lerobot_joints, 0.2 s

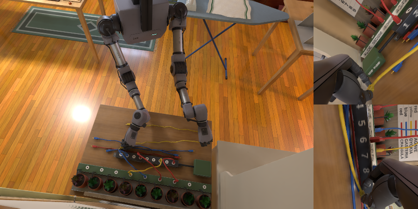R joints 23 -9 62 -70 -54 23, 624 -318 19, 3 -74 -67, 98 -12 18, 0, tips 9 39 124, 21 56 126, 5 45 63, -12 42 56, -28 39 51. L joints 48 -12 43 -17 -40 -14, 775 157 65, 31 26 -92, -91 37 -20, 0, tips 15 -35 124, 21 -55 125, 5 -44 63, -12 -43 56, -28 -41 51. Torso joints 458. Base. Camera 985 -262 1158, -45 18 -87, 32 95 3
{"right_j1.pos": 23.3, "right_j2.pos": -9.1, "right_j3.pos": 62.3, "right_j4.pos": -69.5, "right_j5.pos": -53.8, "right_j6.pos": 22.7, "right_grip.pos": 0, "right_thumb_x.pos": 9.0, "right_thumb_y.pos": 38.6, "right_thumb_z.pos": 123.6, "right_index_x.pos": 21.2, "right_index_y.pos": 55.5, "right_index_z.pos": 125.9, "right_middle_x.pos": 5.0, "right_middle_y.pos": 44.7, "right_middle_z.pos": 62.8, "right_ring_x.pos": -11.7, "right_ring_y.pos": 42.3, "right_ring_z.pos": 55.7, "right_little_x.pos": -27.6, "right_little_y.pos": 39.4, "right_little_z.pos": 51.3, "left_j1.pos": 48.0, "left_j2.pos": -12.2, "left_j3.pos": 43.3, "left_j4.pos": -17.5, "left_j5.pos": -40.1, "left_j6.pos": -14.2, "left_grip.pos": 0, "left_thumb_x.pos": 14.5, "left_thumb_y.pos": -35.2, "left_thumb_z.pos": 123.6, "left_index_x.pos": 21.1, "left_index_y.pos": -54.9, "left_index_z.pos": 125.5, "left_middle_x.pos": 5.0, "left_middle_y.pos": -44.4, "left_middle_z.pos": 63.1, "left_ring_x.pos": -11.8, "left_ring_y.pos": -43.1, "left_ring_z.pos": 55.7, "left_little_x.pos": -27.8, "left_little_y.pos": -40.6, "left_little_z.pos": 50.8, "t1.pos": 457.6, "forward.pos": 0.0, "left.pos": 0.0, "turn_left.pos": 0.0}

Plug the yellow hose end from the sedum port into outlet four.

{"right_j1.pos": 23.4, "right_j2.pos": -9.1, "right_j3.pos": 63.2, "right_j4.pos": -68.6, "right_j5.pos": -54.1, "right_j6.pos": 21.5, "right_grip.pos": 0, "right_thumb_x.pos": 18.0, "right_thumb_y.pos": 61.1, "right_thumb_z.pos": 115.0, "right_index_x.pos": 19.3, "right_index_y.pos": 32.1, "right_index_z.pos": 114.5, "right_middle_x.pos": 5.0, "right_middle_y.pos": 44.7, "right_middle_z.pos": 62.7, "right_ring_x.pos": -11.5, "right_ring_y.pos": 41.9, "right_ring_z.pos": 56.4, "right_little_x.pos": -27.2, "right_little_y.pos": 39.1, "right_little_z.pos": 52.0, "left_j1.pos": 47.8, "left_j2.pos": -12.3, "left_j3.pos": 44.7, "left_j4.pos": -17.2, "left_j5.pos": -41.2, "left_j6.pos": -14.3, "left_grip.pos": 0, "left_thumb_x.pos": 19.8, "left_thumb_y.pos": -56.7, "left_thumb_z.pos": 115.6, "left_index_x.pos": 19.1, "left_index_y.pos": -33.3, "left_index_z.pos": 115.0, "left_middle_x.pos": 5.0, "left_middle_y.pos": -44.5, "left_middle_z.pos": 63.0, "left_ring_x.pos": -11.7, "left_ring_y.pos": -43.1, "left_ring_z.pos": 55.6, "left_little_x.pos": -27.7, "left_little_y.pos": -40.7, "left_little_z.pos": 50.8, "t1.pos": 457.8, "forward.pos": 0.0, "left.pos": 0.0, "turn_left.pos": 0.0}
